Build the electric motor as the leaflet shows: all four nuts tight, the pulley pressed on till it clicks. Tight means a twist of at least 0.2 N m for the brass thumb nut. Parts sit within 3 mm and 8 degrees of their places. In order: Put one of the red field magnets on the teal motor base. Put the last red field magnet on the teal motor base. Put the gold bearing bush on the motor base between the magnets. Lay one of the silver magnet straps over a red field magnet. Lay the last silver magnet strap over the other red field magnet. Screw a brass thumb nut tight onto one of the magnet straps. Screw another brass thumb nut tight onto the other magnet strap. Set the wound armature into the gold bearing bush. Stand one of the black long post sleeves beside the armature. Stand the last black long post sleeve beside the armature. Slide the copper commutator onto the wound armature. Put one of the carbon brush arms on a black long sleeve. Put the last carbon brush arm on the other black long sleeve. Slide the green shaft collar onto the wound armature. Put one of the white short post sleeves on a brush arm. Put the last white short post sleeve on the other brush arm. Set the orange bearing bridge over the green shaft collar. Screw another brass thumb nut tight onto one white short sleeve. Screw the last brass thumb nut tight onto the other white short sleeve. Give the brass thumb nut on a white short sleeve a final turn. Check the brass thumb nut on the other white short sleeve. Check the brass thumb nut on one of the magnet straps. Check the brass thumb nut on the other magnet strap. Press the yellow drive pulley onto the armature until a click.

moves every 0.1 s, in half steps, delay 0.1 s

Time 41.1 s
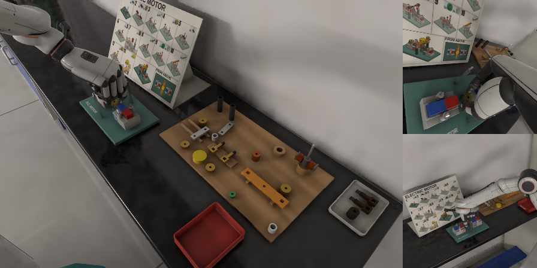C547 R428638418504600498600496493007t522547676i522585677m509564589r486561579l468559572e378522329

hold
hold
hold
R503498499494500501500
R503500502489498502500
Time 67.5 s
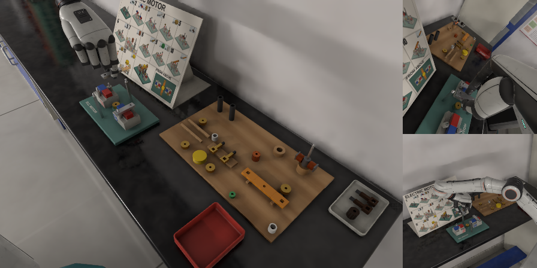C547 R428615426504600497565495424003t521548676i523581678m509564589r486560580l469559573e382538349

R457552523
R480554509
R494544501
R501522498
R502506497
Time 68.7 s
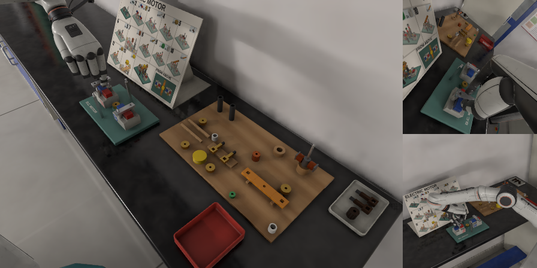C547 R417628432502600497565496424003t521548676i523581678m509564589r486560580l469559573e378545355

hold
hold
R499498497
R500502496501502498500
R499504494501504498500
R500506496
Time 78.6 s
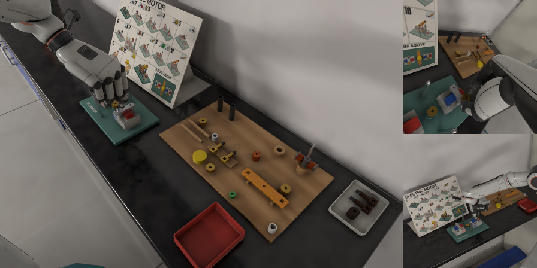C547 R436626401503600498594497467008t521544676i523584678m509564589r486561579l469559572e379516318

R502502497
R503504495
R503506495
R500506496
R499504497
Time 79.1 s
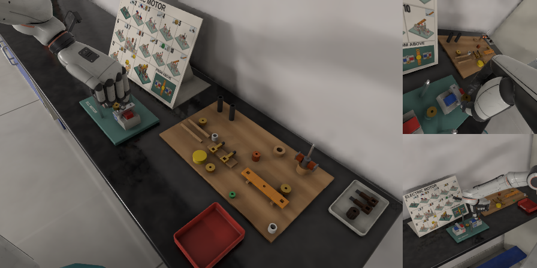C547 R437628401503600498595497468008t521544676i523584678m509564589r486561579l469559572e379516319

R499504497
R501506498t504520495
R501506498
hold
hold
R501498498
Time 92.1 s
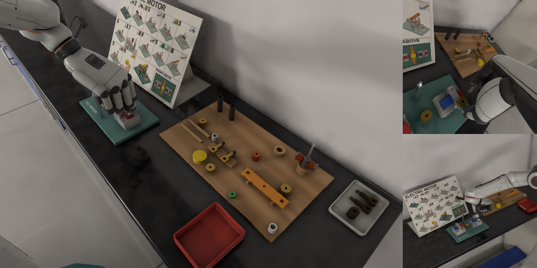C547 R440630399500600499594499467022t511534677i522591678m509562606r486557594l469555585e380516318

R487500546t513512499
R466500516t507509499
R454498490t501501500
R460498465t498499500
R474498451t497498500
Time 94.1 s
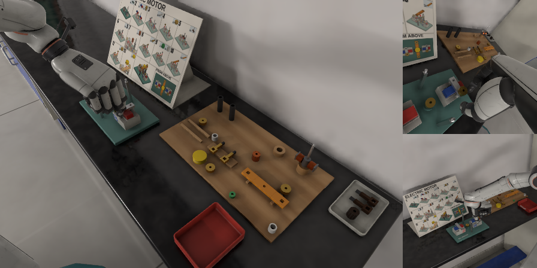C547 R433630397502600499595498468014t521542677i522592678m509562605r486557594l469555585e378516317

R546498503i500501500
R537498531
R524498548
R503498554t509506499
R486500548t512512499
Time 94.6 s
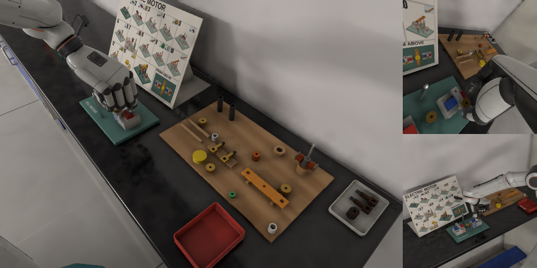C547 R440630402501600499595499468024t515532678i522591678m509562605r486557594l469555585e381517320

R465500518t506509498
R454498490t500502500
R460498465t498499501
R474498451
R494500442t499499500i500491498
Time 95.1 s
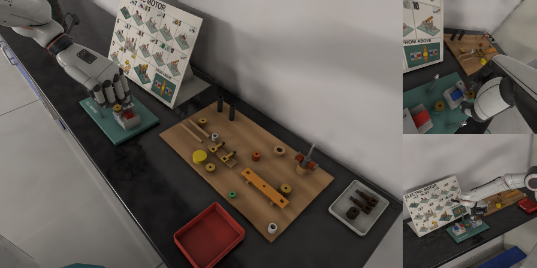C547 R433630403502600499595497468018t522542677i522600679m509562606r486557594l469555585e379518321

R512498451i500489498
R515498472i500496500
Ri499500500
Ri500502500
hold
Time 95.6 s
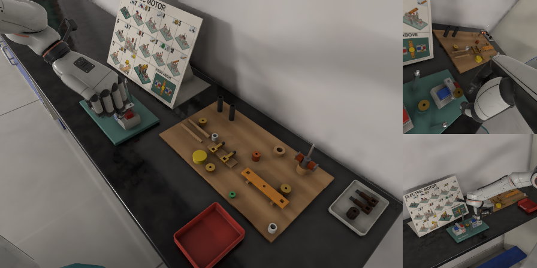C547 R434630395501600499595498467013t522542676i522590678m509562605r486557594l469555585e378515314

R503498499
R521498504
R539498513
R539498532
R525498547
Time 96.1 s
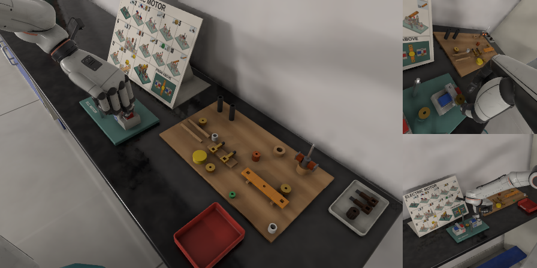C547 R439630397501600499594499467018t517537677i522591678m509562606r486557594l469555585e379516316

R503498554t509506500
R486500548t512512499
R467502519t506509499
R456500491t500502500
R459496464t498499500
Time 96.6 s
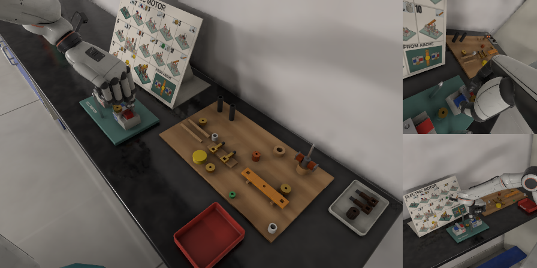C547 R436631406502600498594498467014t524543676i522595678m509562606r486557594l469555585e381519325

R474496451i500495499
R494500442i499491499
R512500451i499488498
R518498479i500496499
R512498503i500501500
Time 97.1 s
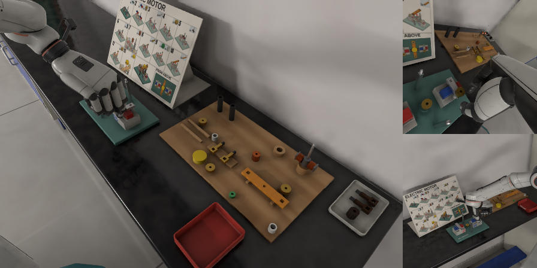C547 R434630395502600499595498467013t522542676i522590678m509562605r486557594l469555585e378515315

R510498525
R512500534
R508500521
hold
hold
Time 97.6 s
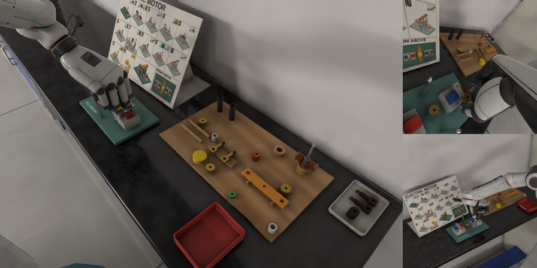C547 R436631401501600498594498467014t522542676i522591678m509562605r486557594l469555585e380517320

hold
R501498498
Rt500504500i500496500
R501500498
R499502497t500504500i500496500
Rt500499500i500495500
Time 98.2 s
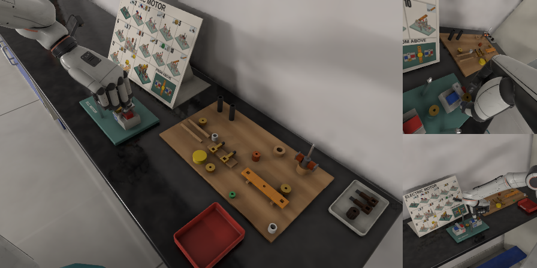C547 R436630401502600499594498467011t522543677i522589678m509562605r486557594l469555585e380517320

hold
Rt500510497i501491497m500500498r500500498l501500499
R499500497502508501500t502522493i503482493m500499495r500500496l501501496
R499498497502522501500t502520494i503485494r500500496
R499498497500536500500t502514497i502490497m500500495r500500496l501501496
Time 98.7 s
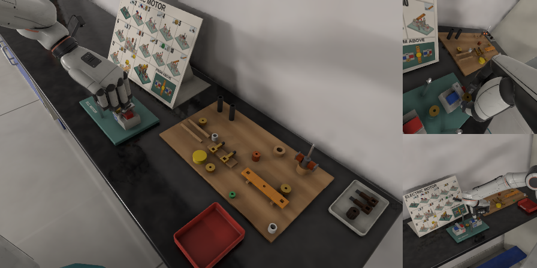C547 R436631401501600499593499463007t521545676i522585677m509562602r486557591l470556582e380517320

R501498498500542500500t502513497m500500495r500500496l501501496
R501498498500546500500t503513497r500500496
R499498497499548502500t504516496i501486496m500500496r500501496l500501497
R499498497499546502500t506519494i502483494m500500496r500501496l500501497
R500498496499544502500m500500496r499501496l500501497
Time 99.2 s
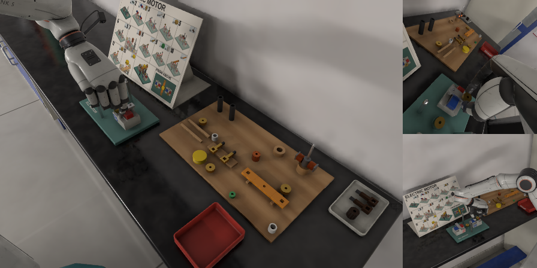C547 R436631401501600499570499428007t519545676i523586678m509562596r486558585l470557577e383523330

R500498496500542500500m500500496r499501496l500501497
R499498497500538500500t507522493i503481493m500501496l500501497
R499498497499536502500t508526492i503478492r500502498
R499498497499534502500t509528491i503476491m500502498r500502498
R499498497500532500500t510530490i503474490m500501499
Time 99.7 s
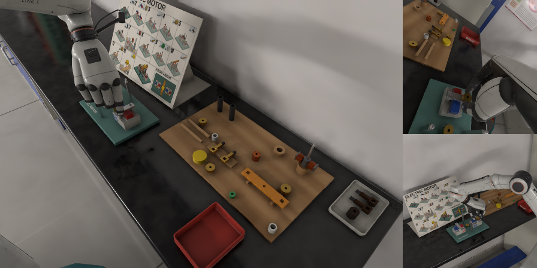C547 R436631401500600498540498408008t517545676i524585678m509563590r486559580l469559573e388529338

R499498497502528501500t511530490r499502499
R501498498502526501500t512530490
R504498498500526500500
R504498498500520500500
hold
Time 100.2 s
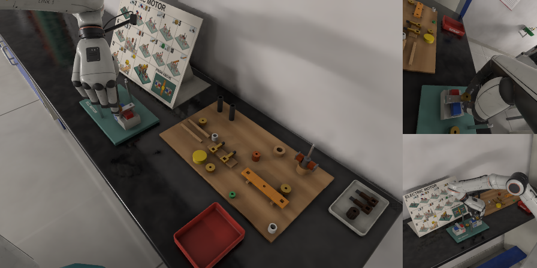C547 R436631401500600498515498401007t517546676i523585677m509564589r485561580l469559572e391534342

hold
R506498499500506500500
R506498499500514500500t513529490i504475490
R507498497502516501500
R505498496502514501500
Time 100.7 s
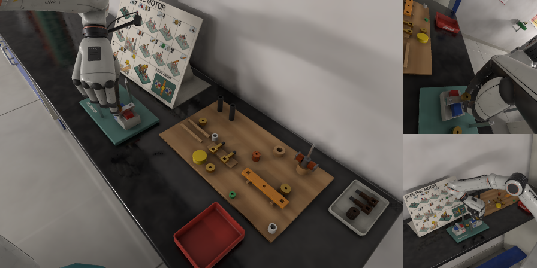C547 R436631401499600498507498400007t517546676i524585678m509564589r485561580l469559572e393535343

R505498496501508498500
R504498498501504498500
hold
R504498498500500500500t512529489
hold
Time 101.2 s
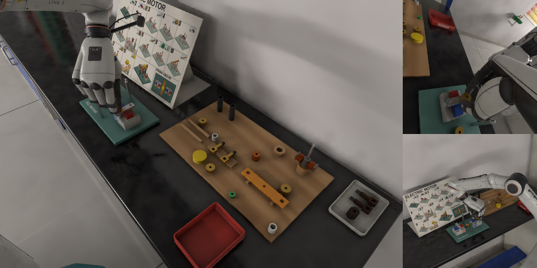C547 R436631401499600498501498400007t520546676i524584677m509564589r485561580l469559572e394536344

hold
R505498496500506500500
R505498496500514500500
R505498496501516498500
R505498496501516498500t512529490i502475490
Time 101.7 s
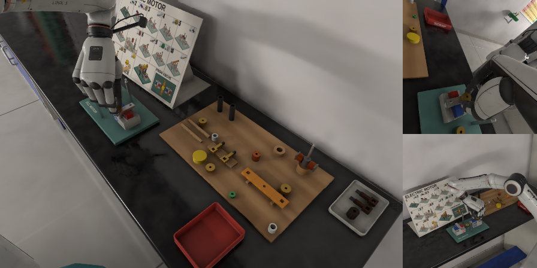C547 R436631401499600498495498400007t520546676i524585678m509564589r485561580l469559572e395537344

hold
hold
Rt513529490i504476491
hold
Rt510522493i503482494
Rt503508498i501494498
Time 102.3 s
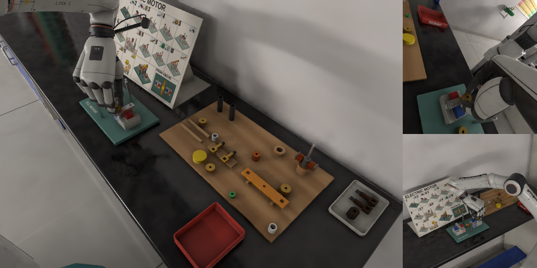C547 R436631401499600498490498401008t522546676i522585677m509564589r485561580l469559572e396538344

Rt499500500i500501500
R502498497500502500500t499499500
Rt500498500i499501500
R499498497t501498500i500502500
R499494497t501495500i499506500m500499502r500499502l500499502
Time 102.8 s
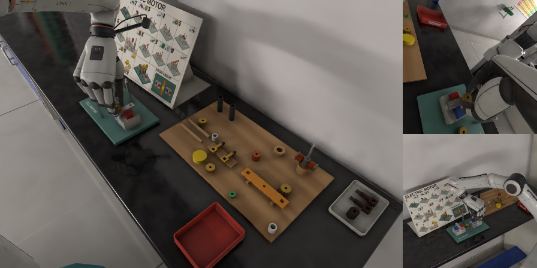C547 R436631401499600498489498401012t520543677i522587678m509564589r485561580l469559572e396538345

R501478498500492500500t501495500i499507500m500501505r500500505
R504460498500480500500m500500507r500497508l501497507
R515452498500464500500m500496508r500499505l501498505
R527456498500450500500t500501500m500498509r501496506l502497505
R536466499500444500500m499501506r501497505l501498504
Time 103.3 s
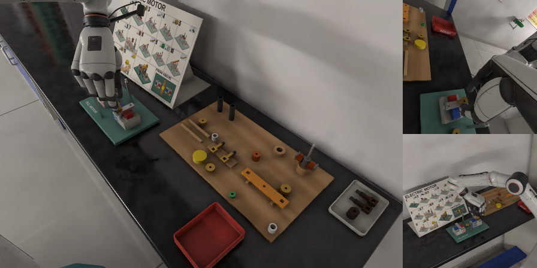C547 R439623401499600498509498400019t521538676i521595678m509561598r486559587l469556579e394535342

R539474499498442499500m499502505r500498505
R539484499499444497500l500500502
R538488500499444497500m500500503r500501502l500501502
R536490499499442497500t500499500m500500502r500501502
R536492499501442498500m500500502l501501502
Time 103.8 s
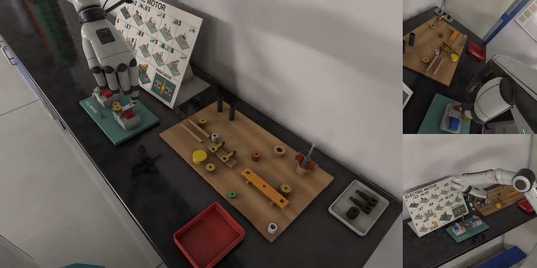C547 R449618401500600497559498419019t521539677i521595678m509562604r486557593l470555583e390527335

R535492496501442498500
R534494498501444498500
R533496500502444497500
R534498498502442497500
R533496497501442498500
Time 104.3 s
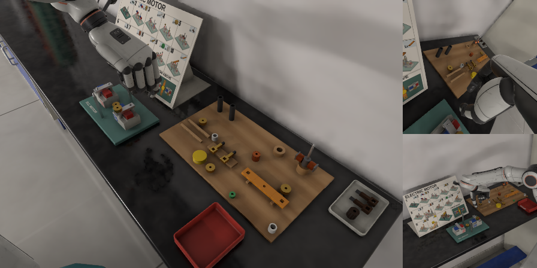C547 R459617402501600497592498461020t521538677i521595678m509562605r486557594l470555584e387520323

R530498498503444499500
R532498499504444498500
R530498498504444498500
R530498498503444499500
R530500498503444499500
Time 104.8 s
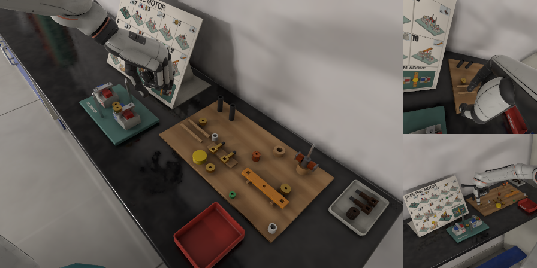C547 R467617402502600498599498514020t521538677i521595678m509562605r486557594l470555584e385515311

R530502498503448499500
R525500497503452499500
R524500496503458499500
R523500498504464500500
R520500498504466500500
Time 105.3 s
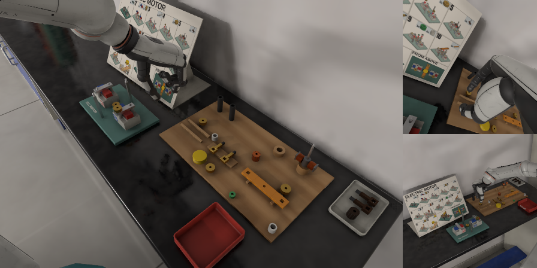C547 R474617402503600499582498556020t521538677i521595678m509562605r486557594l470555584e387513305

R520500498504466500500
R517500499503470502500
R518502497502470501500
R520500498503468499500
R519502500503466502500
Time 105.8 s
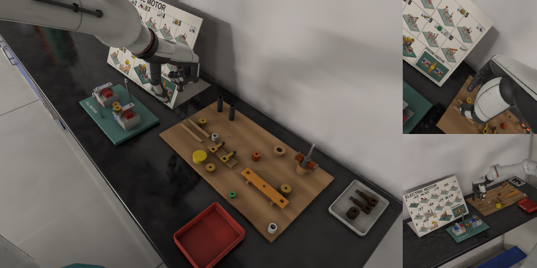C547 R480618402503600501561498579020t521538677i521595678m509562605r486557594l470555584e392514305

R522502500503464502500
R524502499502462501500
R526502500503458502500
R529506499503454502500
R534510498503450502500
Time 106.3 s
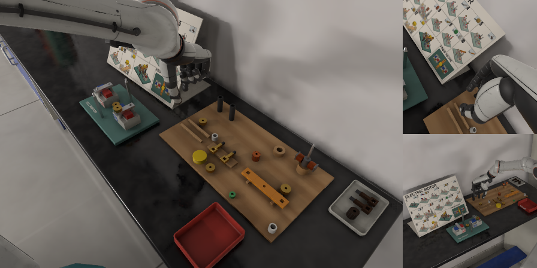C547 R486619402502600502528497596020t521538677i521595678m509562605r486557594l470555584e402518309

R537512498502446501500
R540516497502446501500
R542522498501444503500
R539534499501444503500
R533544500501448503500
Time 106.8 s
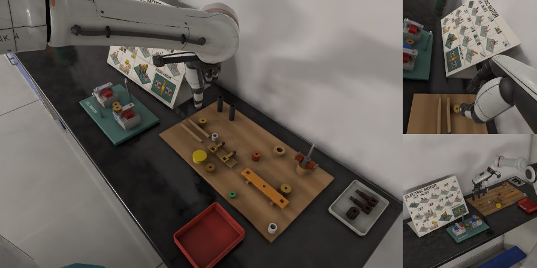C547 R497623403501600504477497597020t521538677i521595678m509562605r486557594l470555584e421532316

R521548497501468503500
R508544498501486503500
R498524499
hold
hold
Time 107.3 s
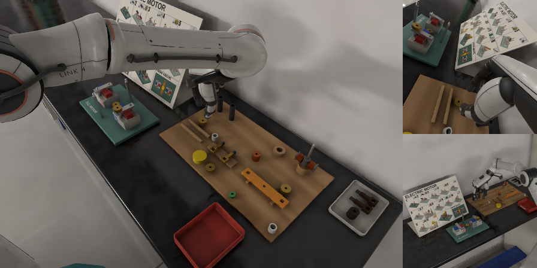C547 R501633403499600504456496590020t521538677i521595678m509562605r486557594l470555584e433547321

hold
hold
hold
R496498500
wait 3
R498512499
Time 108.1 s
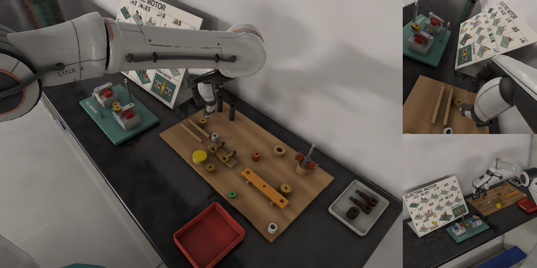C547 R500633403499600504457496590020t521538677i521595678m509562605r486557594l470555584e433547321

R497526498
R496542500
R498548499
R498542499
R498528499
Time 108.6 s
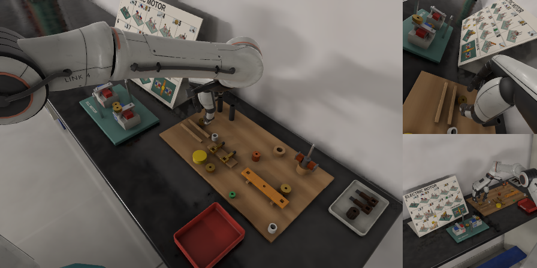C547 R500642403499600504457496590020t521538677i521595678m509562605r486557594l470555584e435549322

hold
hold
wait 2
Rt500503500i500498500
R498500499t500505500i500496500
Ri500496500
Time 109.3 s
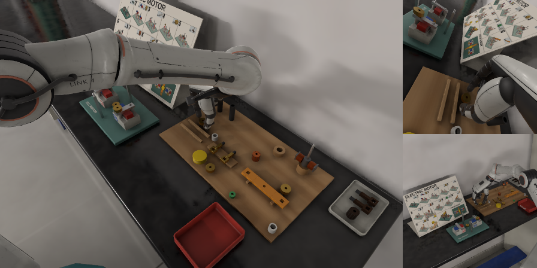C547 R500645403499600504457496590019t521538677i521594678m509562605r486557594l470555584e435550323

R498502499500502500500t500505500i500495500
Rt500504500i500495500
Rt500504500i500495500
Rt500505500i500495500
Rt500506500i500498500
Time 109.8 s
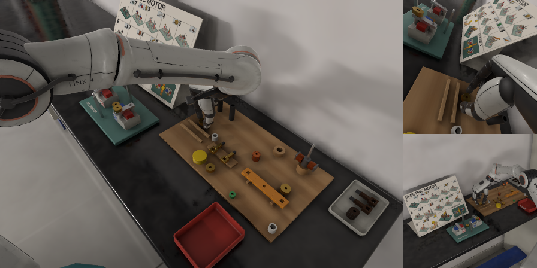C547 R500645403499600503458496591011t521543677i522588678m509562605r486557594l470555584e435550323

Rt501505499i501496499r500500499
R497498501t501511497i502490497m500500497r500500496l500501497
R494482501502498501500t502518494i503483494m500499495l501500496
R489458502502496501500t502519494i503482494r500500496l501500496
R470436507501494498500t502519494i502481494m500500495r500500496l501501496
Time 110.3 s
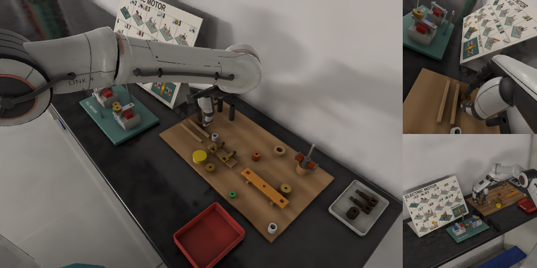C547 R500643403499600504457496590007t521546677i523586678m509562602r486557591l470556581e435550323

R443428516500490500500m500500495r500500496l501501496
R416432525500486500500t503519494r500501496
R398442530500482500500m500500496r500501496l500501497
R383450535499480502500m500500496r499501496l500500497
R379460534499478502500t504519495m500500496r499501496l500501497
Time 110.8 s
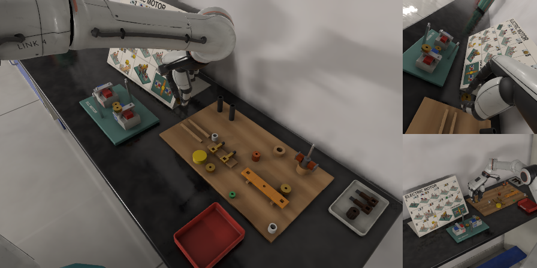C547 R480626409499600505446496584007t520546676i522585678m509562596r486558585l470557576e424538322

R379466534499476502500m500500496r499501497l500501497
R379466534499476502500
R378466536498476503500i503482494m500501497r500502498l500501498
R380468535498476503500
R379472537501478503500
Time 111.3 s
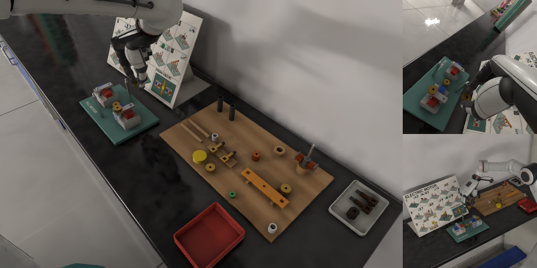C547 R447617419499600503429497570007t521546677i522585678m509563590r486559580l469559572e409528324

R381476534501480503500m500501499r499502499
R387488532499484502500
R395504531499486502500
R424530523501490503500
R451546514502494504500
